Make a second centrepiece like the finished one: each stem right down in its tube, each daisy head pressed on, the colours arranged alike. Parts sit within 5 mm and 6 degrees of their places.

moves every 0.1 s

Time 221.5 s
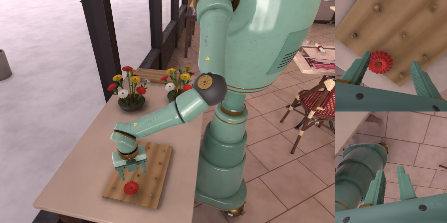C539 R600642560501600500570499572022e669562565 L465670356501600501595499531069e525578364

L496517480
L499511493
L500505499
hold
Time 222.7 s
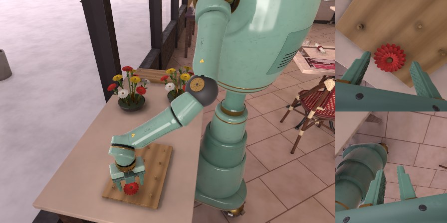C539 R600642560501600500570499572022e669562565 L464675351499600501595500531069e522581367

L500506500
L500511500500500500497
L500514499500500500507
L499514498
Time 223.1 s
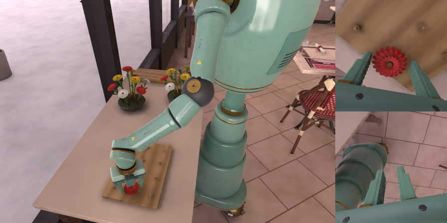C539 R600642560501600500570499572022e669562565 L464680351500600501595500531066e520583369

L499509499
L500503500
hold
L501500500500500500483
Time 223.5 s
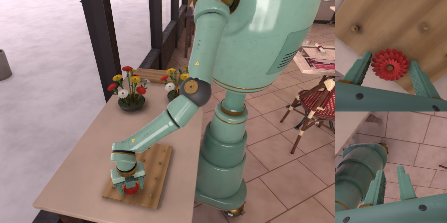C539 R600642560501600500570499572022e669562565 L464682351499600501595500531066e518584371

hold
hold
hold
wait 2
L500492499500500500490
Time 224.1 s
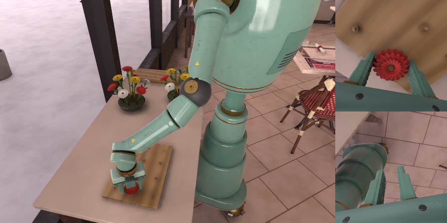C539 R600642560501600500570499572022e669562565 L464681351499600501595500531056e518584371

L500484501
L504478511
L510476524
L515477537
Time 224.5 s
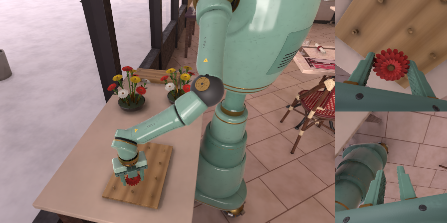C539 R600642560501600500570499572022e669562565 L466672357499600500595501531056e525579365

L516481547e525491492
L517484552e521496496
L517484554e518499499
L518483556e520508506
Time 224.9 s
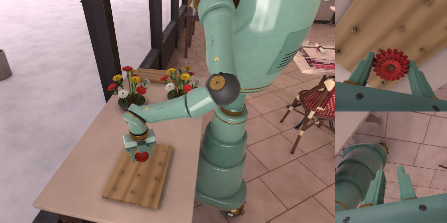C539 R600642560501600500570499572022e669562565 L473665379499600500595501531056e535576363

L517482556e517511509
L516481555e509508507
L516482554e503506504
L517484552e500508505
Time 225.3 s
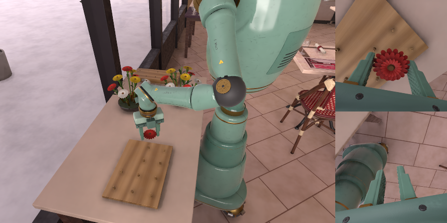C539 R600642560501600500570499572022e669562565 L480657401499600500595501531056e540580365

L519485552e498510508
L519484553e495512510
L518483553e490515512
L515481554e484519515
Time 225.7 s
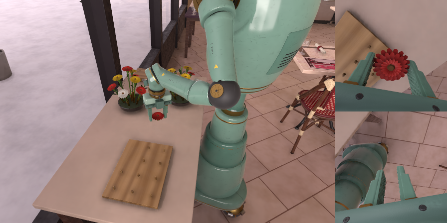C539 R600642560501600500570499572022e669562565 L488650423499600501595501531056e539585369

L513480554e474518516
L515481552
L517482551500501499500
L518484552
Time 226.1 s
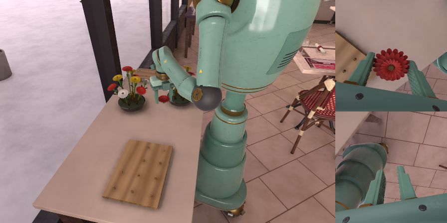C539 R600642560501600500570499572022e669562565 L495643444499600501595501531056e529593377

L517485552e479526540
L516486553e480525545
L516486554e465517544
L516485553e447507543
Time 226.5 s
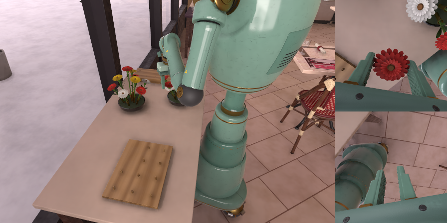C539 R600642560501600500570499572022e669562565 L502637467499600500595501530056e518602395

L514484551e437497545
L515483549e439490550
L517483550e446485557
L518483551e455481562
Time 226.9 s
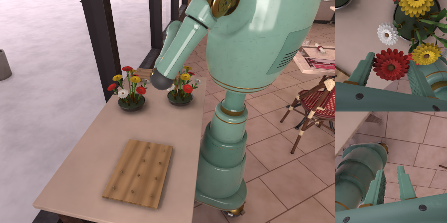C539 R600642560501600500570499572022e669562565 L508630487498600500595501530056e493599417

L517483552e464478565
L518483552e473476564
L518485548e486479558
L514488538
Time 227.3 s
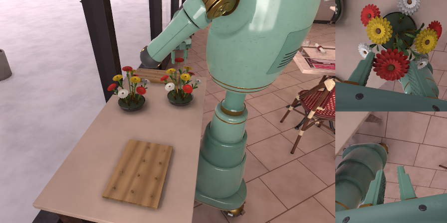C539 R600642560501600500570499572022e669562565 L515624508499600500595501530056e482590443

L509492525
L504496512
L502498504
hold
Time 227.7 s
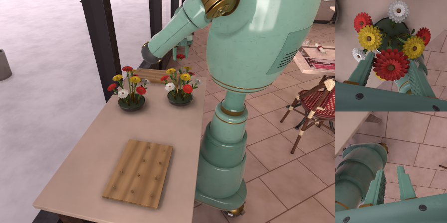C539 R600642560501600500570499572022e669562565 L516623513500600501595500531056e483588450

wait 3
L500500499
hold
L500500499
hold
hold
L501506494
